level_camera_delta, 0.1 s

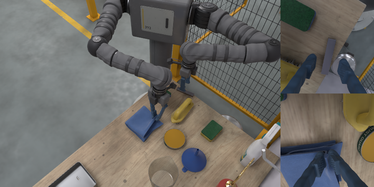R 33 1036 583, -8 96 -26, 74 -12 -66, 5. L 192 1014 762, 0 100 0, 49 0 87, 44. Camera 1086, -4 82 57, 100 5 0

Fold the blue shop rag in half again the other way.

R503500491500500500502 L500500500
